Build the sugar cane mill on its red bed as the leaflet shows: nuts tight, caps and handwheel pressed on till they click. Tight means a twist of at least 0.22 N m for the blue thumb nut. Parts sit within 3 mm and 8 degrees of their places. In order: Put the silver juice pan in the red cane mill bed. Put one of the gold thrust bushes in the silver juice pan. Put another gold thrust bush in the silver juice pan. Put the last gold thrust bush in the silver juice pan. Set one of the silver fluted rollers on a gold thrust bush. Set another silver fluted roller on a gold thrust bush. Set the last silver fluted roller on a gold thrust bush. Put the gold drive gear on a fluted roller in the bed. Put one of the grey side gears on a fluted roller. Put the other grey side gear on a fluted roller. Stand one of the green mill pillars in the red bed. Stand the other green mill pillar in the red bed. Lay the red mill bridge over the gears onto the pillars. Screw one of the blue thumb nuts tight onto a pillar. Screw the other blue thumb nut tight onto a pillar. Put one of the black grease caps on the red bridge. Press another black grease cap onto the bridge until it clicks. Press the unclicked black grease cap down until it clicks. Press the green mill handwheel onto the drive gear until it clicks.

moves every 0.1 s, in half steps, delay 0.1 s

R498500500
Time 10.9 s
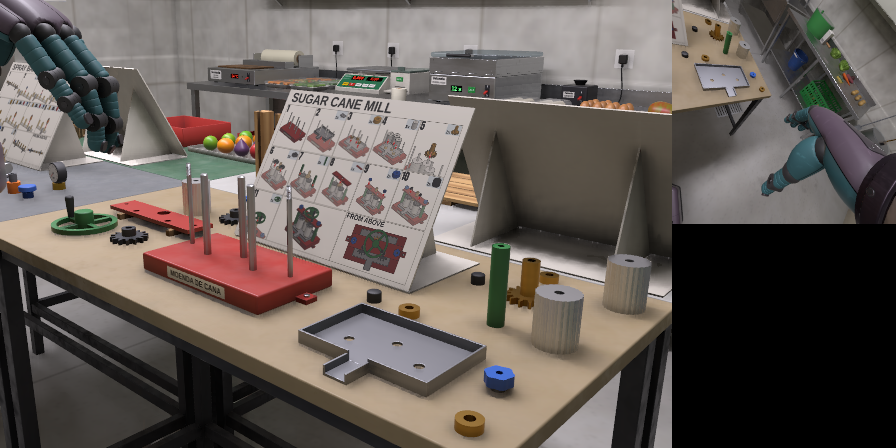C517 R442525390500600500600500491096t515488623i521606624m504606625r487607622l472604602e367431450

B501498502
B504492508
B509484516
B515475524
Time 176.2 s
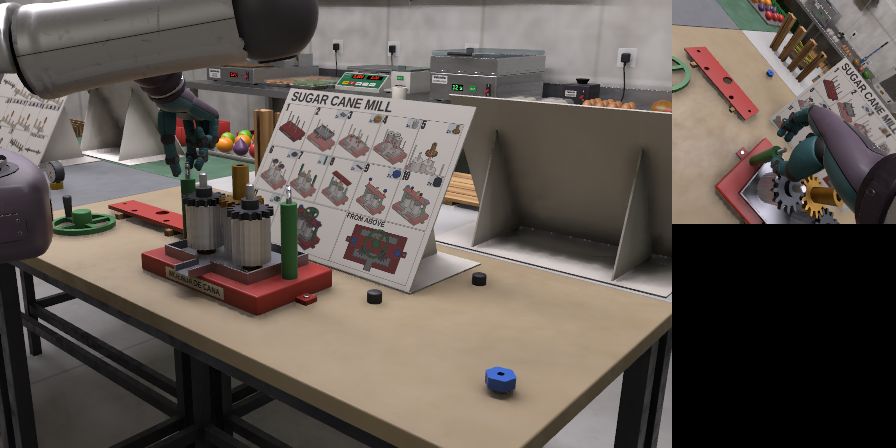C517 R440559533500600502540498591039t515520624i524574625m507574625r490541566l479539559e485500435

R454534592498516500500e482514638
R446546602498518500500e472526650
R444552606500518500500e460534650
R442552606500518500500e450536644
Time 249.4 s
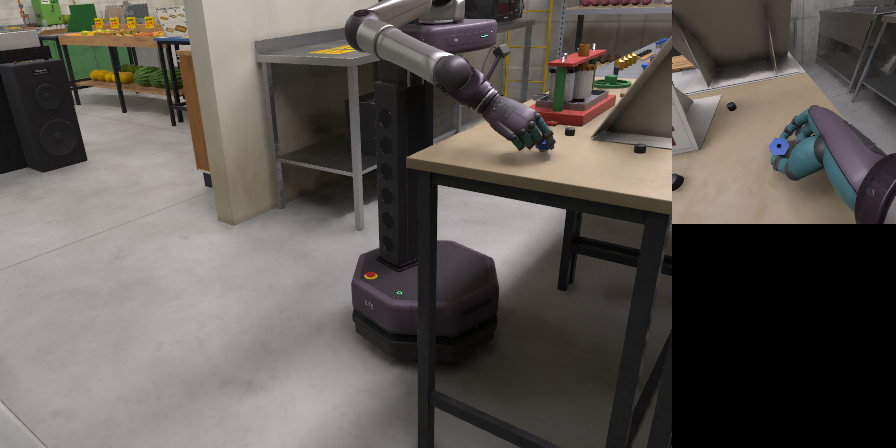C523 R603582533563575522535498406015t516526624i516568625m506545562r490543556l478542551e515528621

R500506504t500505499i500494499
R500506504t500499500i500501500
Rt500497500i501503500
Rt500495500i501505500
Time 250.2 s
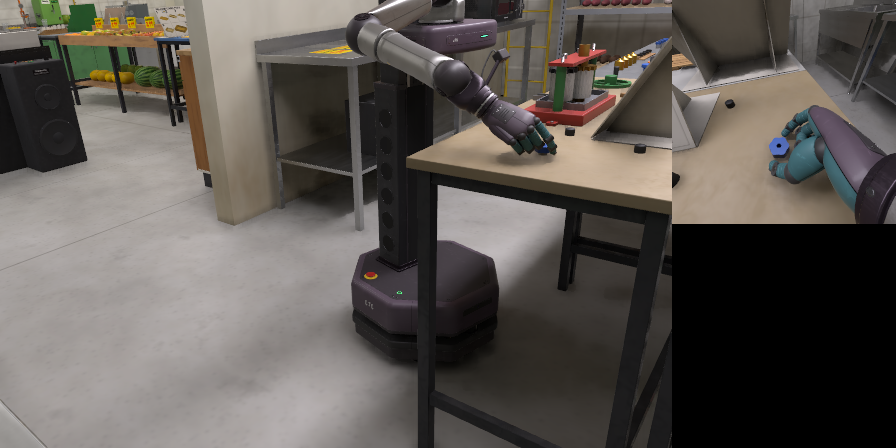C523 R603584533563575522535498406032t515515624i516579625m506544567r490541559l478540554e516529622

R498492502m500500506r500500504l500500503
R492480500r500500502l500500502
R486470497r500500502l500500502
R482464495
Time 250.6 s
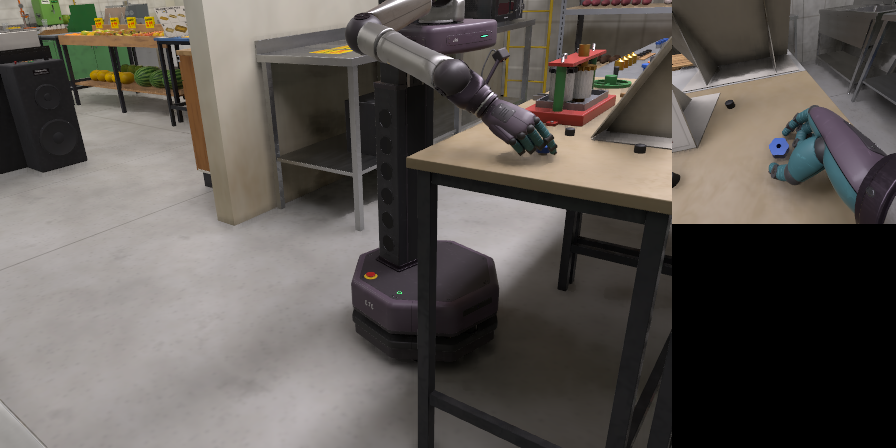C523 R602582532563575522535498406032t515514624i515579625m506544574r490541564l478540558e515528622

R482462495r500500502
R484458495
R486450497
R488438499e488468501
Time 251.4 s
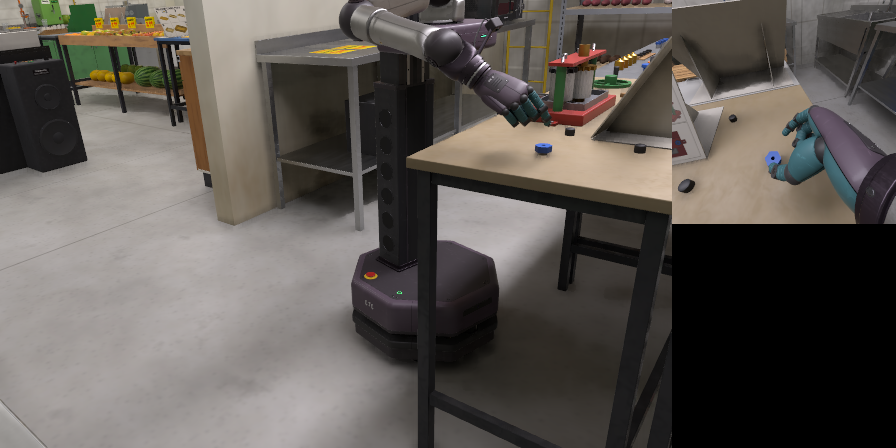C523 R597565531563575522535498406032t515514624i515579625m506544574r490541566l478539559e511517622

R500466502e496484502
hold
hold
hold
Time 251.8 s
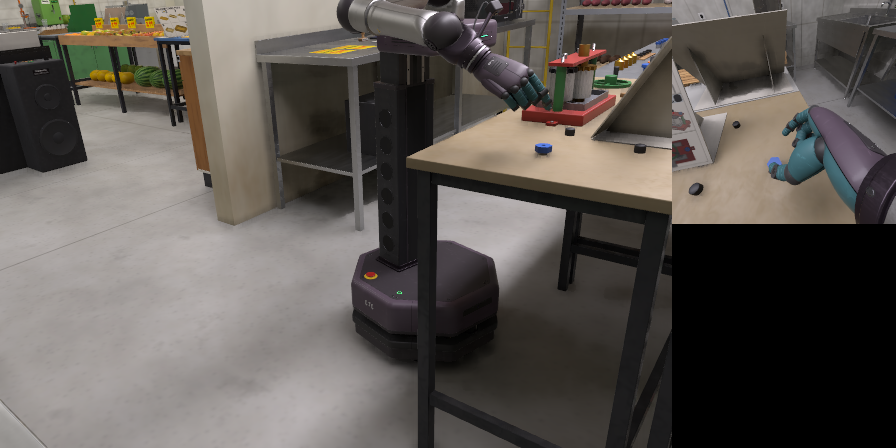C523 R597560531563575522535498406032t515514624i515579625m506544574r490541566l478539559e511515622

hold
Rt500497501i501504501m500500505
Rt500489501i503513501m499505523
Rt500480500i505518501m498522542
Rt500478498i506521498m498554544
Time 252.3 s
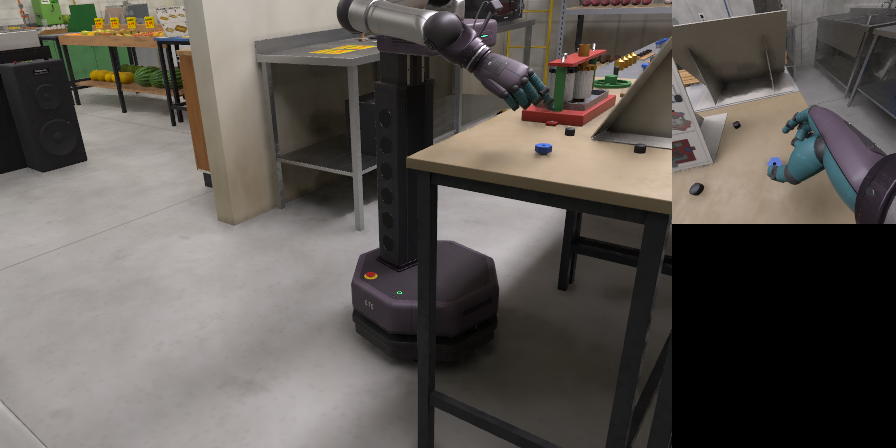C523 R597560531563575522535498406051t515504625i518592627m505548598r490541566l478539559e511515622

Rt500484497i506514497m499552528
Rm503540508
Rt501497499i502503499m502518499
Rm502508499
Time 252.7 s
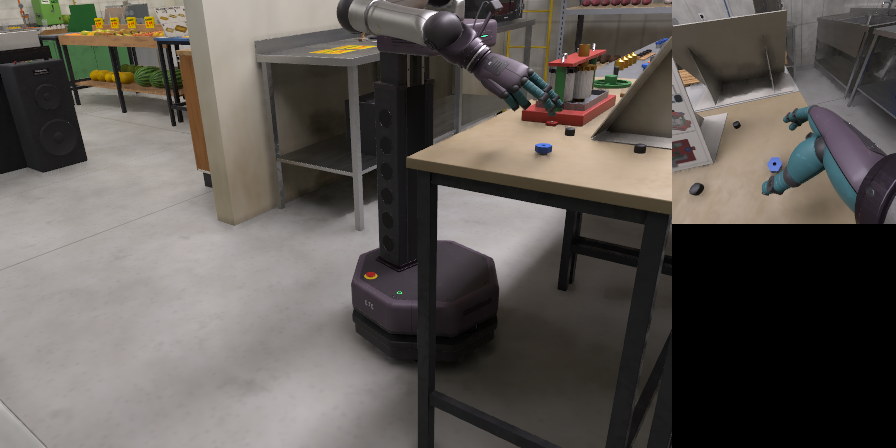C523 R597560531563575522535498406096t515488623i524606624m506604626r490541566l478539559e511515622

Rt500508502i500494502m500495500
R502496504498496506500t500518502i500483502m500488500
R506494504496488512500m500488500
R508494502491480520500t500512500i500489500m500488500
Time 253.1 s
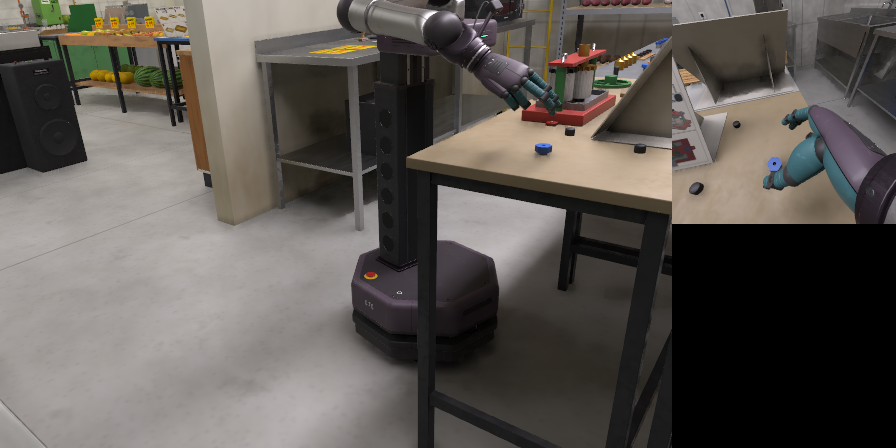C523 R597559531560576523537498407076t515503625i524591626m506595625r490541566l478539559e512514621

R512496503489474526500t500511499i500491499m500488500
R512500504485470527500t500506500i500490500m500488500
R516504507483470529500t500507500i500496500m500494500
R516506507483470529500i500495500m500495500
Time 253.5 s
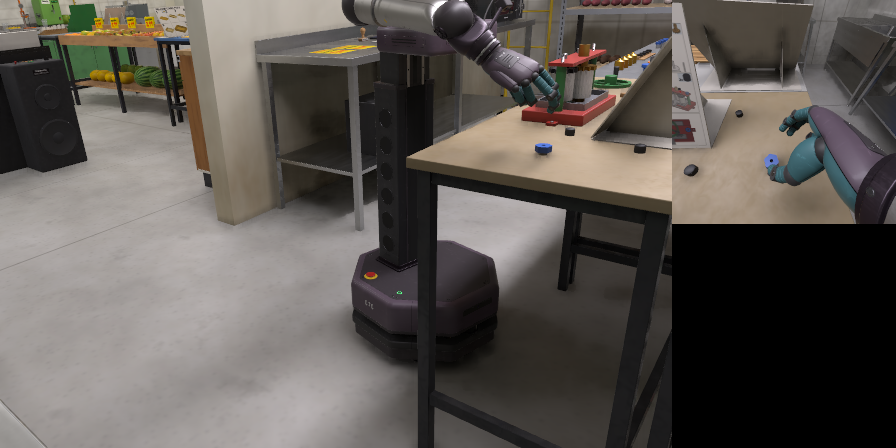C523 R598560531544586525552498415054t515512624i524581626m506582625r490541566l478539559e515510617

R520508509481468527500i500499500m500499500r500500499
R520508507481468527500t500509499i500494499m500495499r500500498l501500499e525486479
R518510509479468525500t500502500i500498500m500498500r500499500l501500500
R514508507477470525500t500509499i499494499m500494499r500500498l500500499
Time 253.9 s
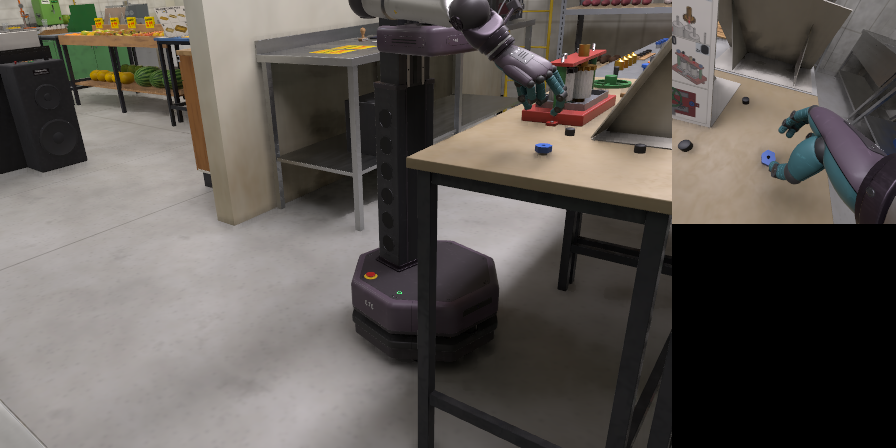C523 R601562532525594522567499426043t515519624i524577625m506578625r490540565l479539559e519507613

R512506508477468523500t500496500i500501500m500500501r500500501l500500501
R512506508475468523500m500501500
R512510508475468521500
R512512508473470521500
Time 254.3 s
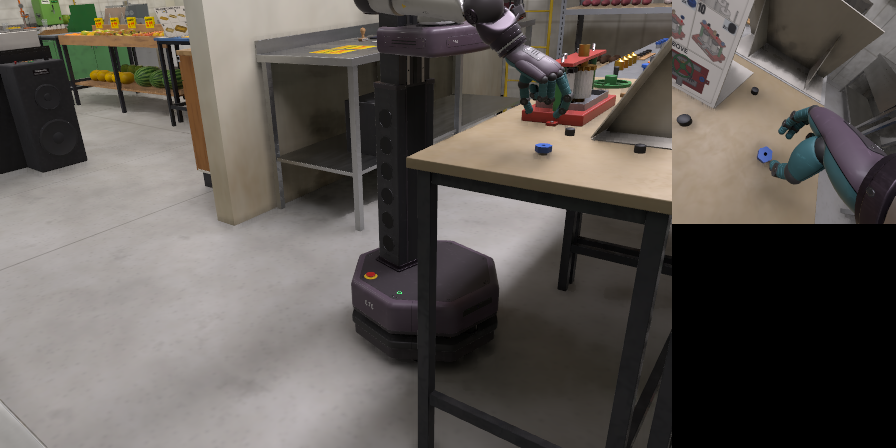C523 R602564532509599511580499440047t515516624i524578625m506578625r490540566l479539559e522504612

R512516508475472517500
R512530508481480513500
R512548506
R508550504e508534494
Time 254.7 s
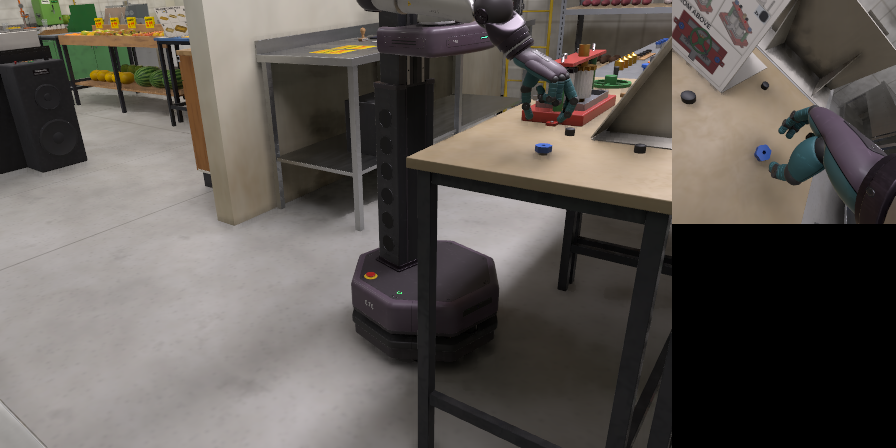C523 R604569533500600500587500451048t515515624i524578625m506578625r490540566l479539560e523504611

R506542504
R502522504
hold
hold
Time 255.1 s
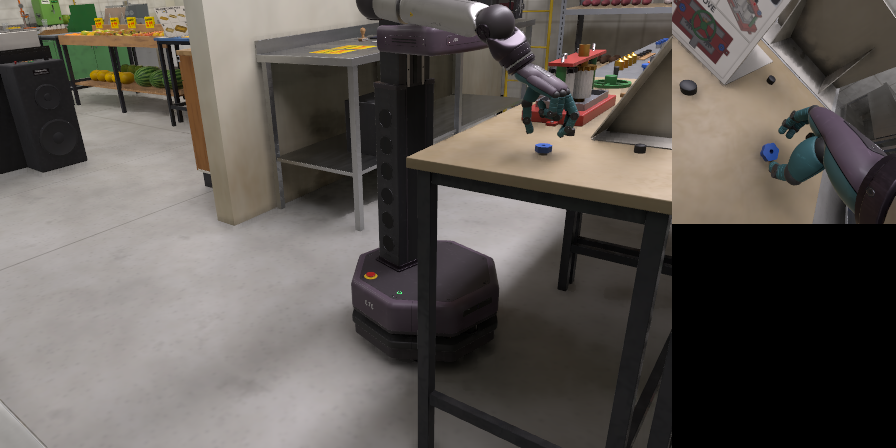C523 R604574533500600500587500451048t515515624i524578625m506578625r490540566l479539560e523508611

hold
R500518504
R498534506
R498546508
R498540506t500506500i500495500m500495500
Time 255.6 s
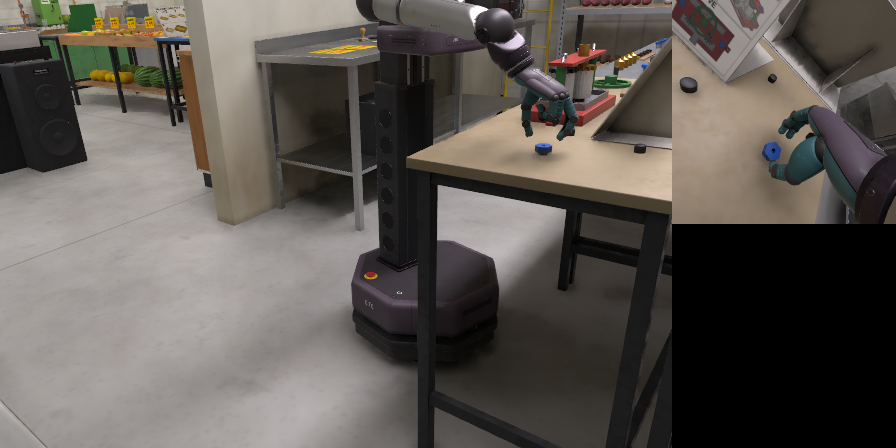C523 R604578533500600500587500451048t515515624i524578625m506578625r490540566l479539560e523510611

R500526504t500512500i500489500m500488500
R500514504i500489500
Rt500510500i500489500m500489500
Rt500501500i499500500m500500499
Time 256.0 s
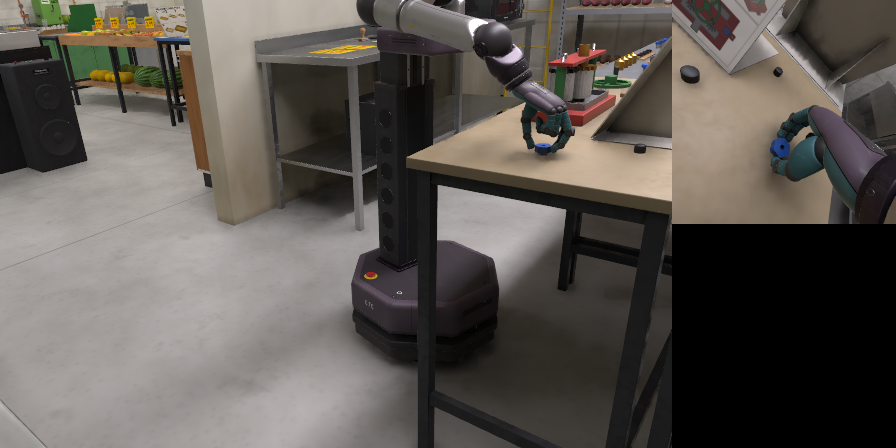C523 R604583534500600500587500451029t515525624i524568625m506569625r490540566l479539560e523512611

Rt501507498i499499499m500498498r500500498l500500498
Rt501515496i499497498m500495497r500500497
Rt501515496i500494498l501500497
Rt501515496i499492498m500491498r500500497
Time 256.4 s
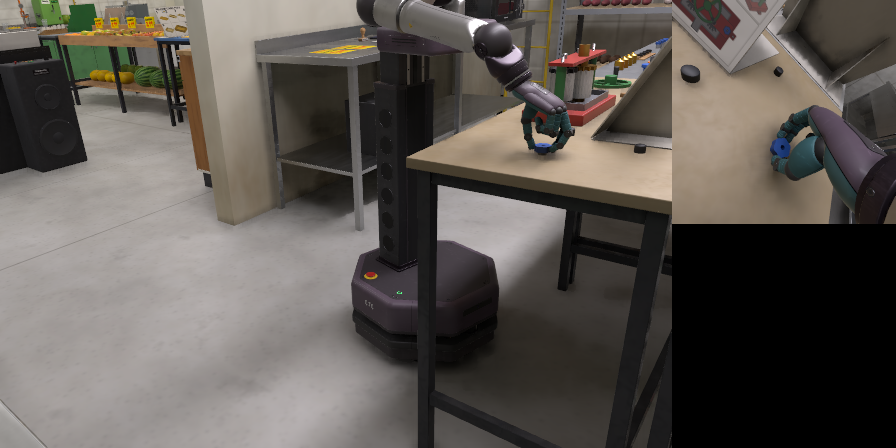C523 R604583534500600500587500451027t515526624i524568625m506569625r490540564l479539557e523512611

R500492502r500500497l501501498
R500482502r500500497l500500498
R502462504r500500497l500500498e494486504
R502440506
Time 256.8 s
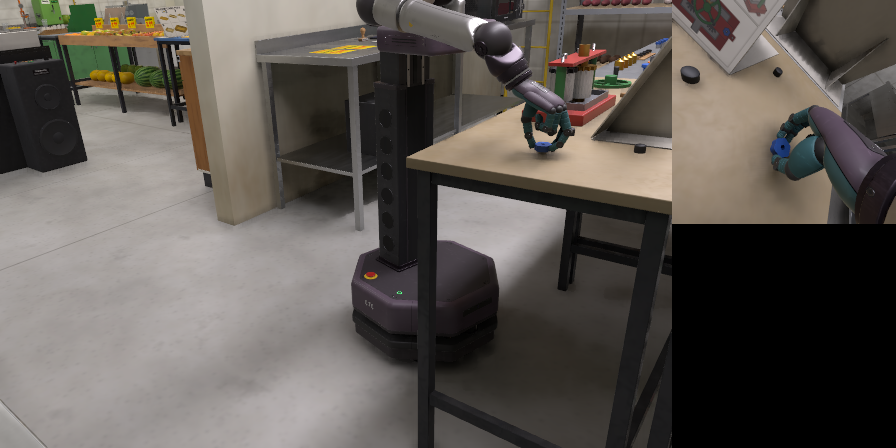C523 R604580534500600500587500451026t515526624i523567625m506568625r490540560l479540555e523510611

R507416514r500501497l500501498
R511398526
R520392545500492500500e484440511
R527398563500480500500r499501498l500501498e483456513
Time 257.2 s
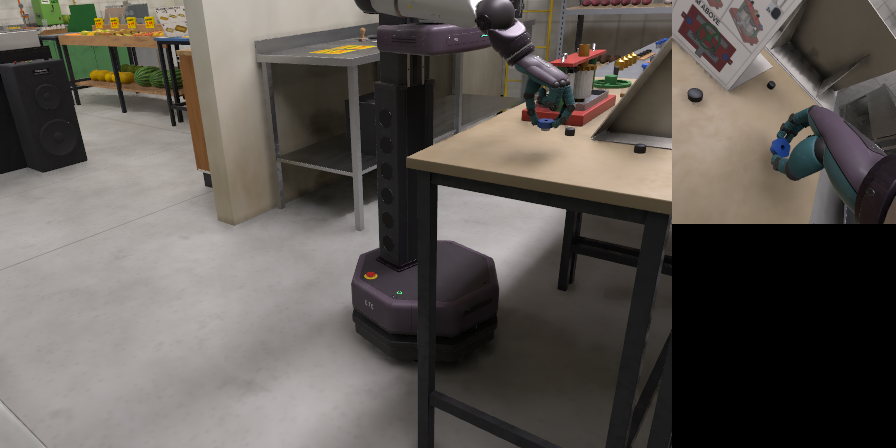C523 R605565537500600500587500451026t515526624i523567625m506568625r490541558l479541553e521501612

R537412580500468500500
R542428594500460500500
R548442604502458500500t500515496r500502499
R549452612502458500500e496486506
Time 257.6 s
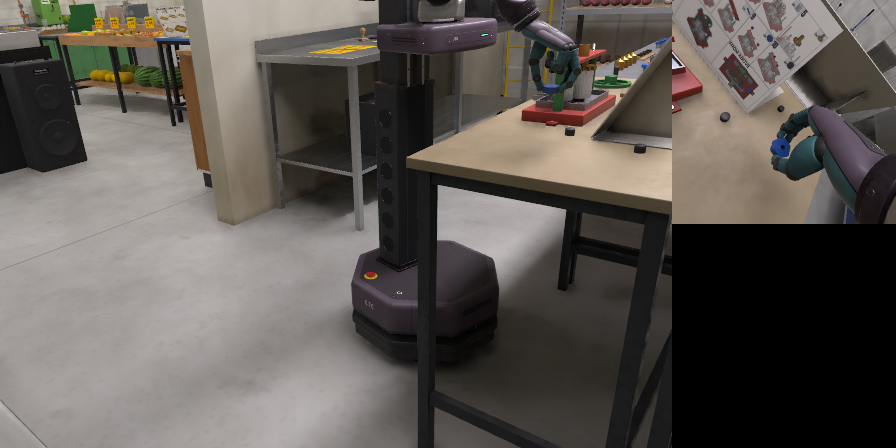C523 R612552551500600499595500470026t515526624i523567625m506568625r490542556l478542551e518496615

R551458614502460500500e498490504
R551460616500460500500e500492502
R553458616500460498500e504488498
R553460616500462500500e508488494
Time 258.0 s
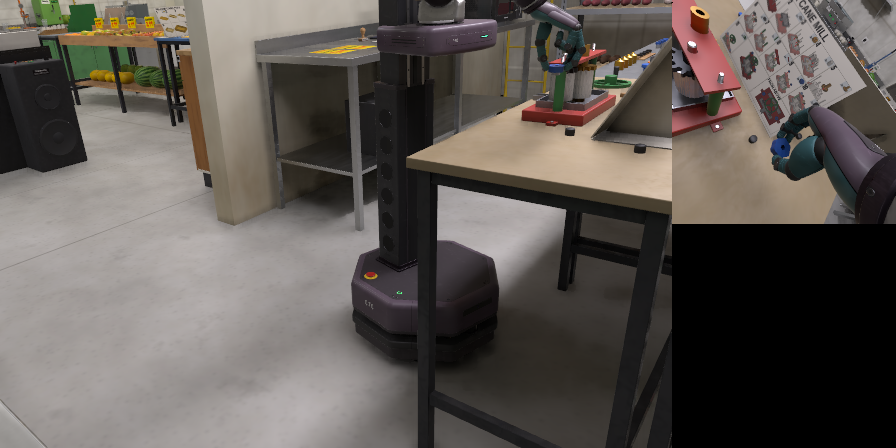C523 R621545570500600499600500493026t515526624i523567625m506568625r490543556l478542551e518494615

R553462616502464500500
R551466614502468500500
R548470606502470500500
R542478594502470500500e521492485
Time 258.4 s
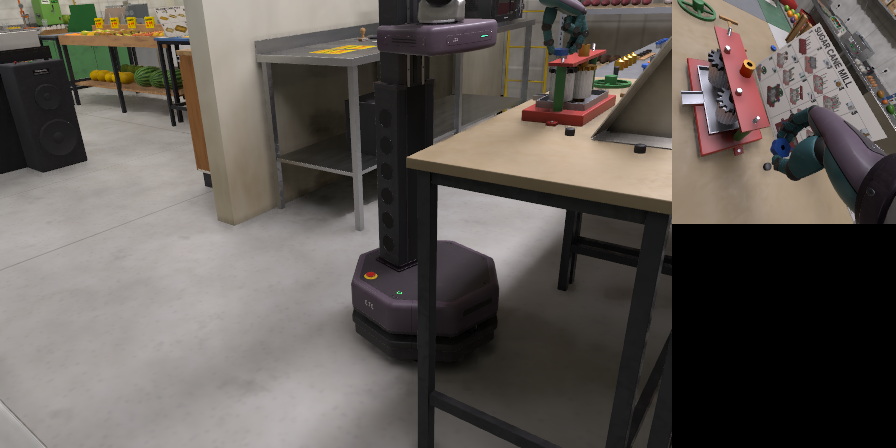C523 R630539589500600500599500513026t515526624i523567625m506568625r490543556l478542551e520490614

R533488573500472500500e521506483
R522500551500476500500e517514485
R511506530500484498500
hold
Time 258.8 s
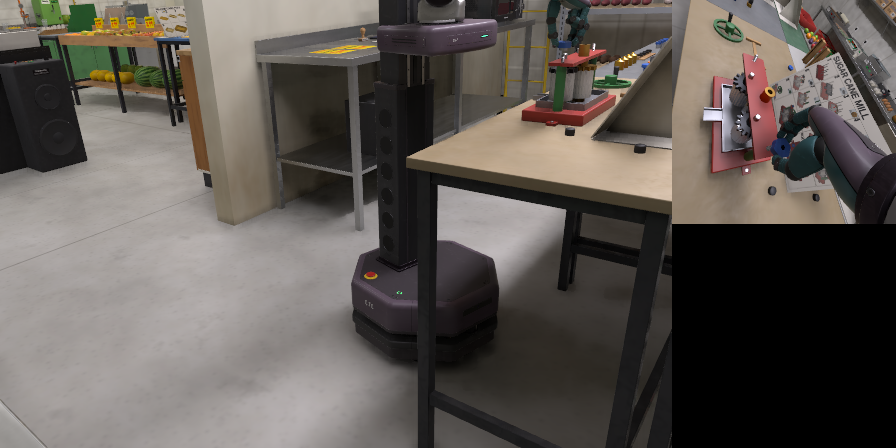C523 R634538599500600499596500527026t515526624i523567625m506568625r490543556l478542551e524491611

hold
hold
Ri500494499
hold
hold
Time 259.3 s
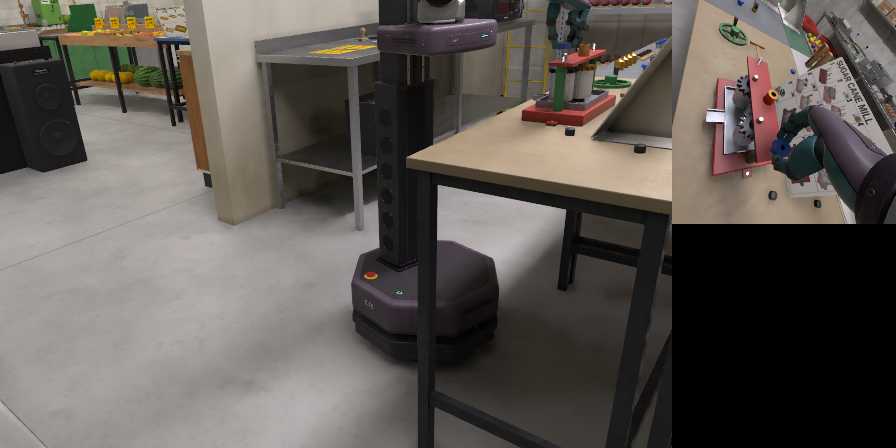C523 R634539600501600500596499528026t515526624i524567625m506568625r490543556l478542551e523492611

hold
R500500504496500500500
R500504506494500498500
R500508506494500498500
